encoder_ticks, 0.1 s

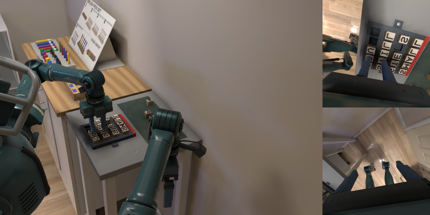R joints 100 18 -72 80 -83 113 -115, 478 -65 169, 0 0 -100, 0 -100 0, 110. L joints 70 92 -56 133 -80 100 -27, 291 356 53, 0 0 -100, 93 36 0, 31. Torso joints 301. Base. Camera 359 -667 837, 14 82 -56, 99 -14 3
3191,2252,1233,2961,1101,3331,743,110,2845,3096,1413,3561,1141,3182,1743,31,301,0,0,2048

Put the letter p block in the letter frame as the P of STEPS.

3191,2252,1233,2961,1101,3331,743,110,2841,3036,1422,3445,1105,3218,1680,31,301,0,0,2048
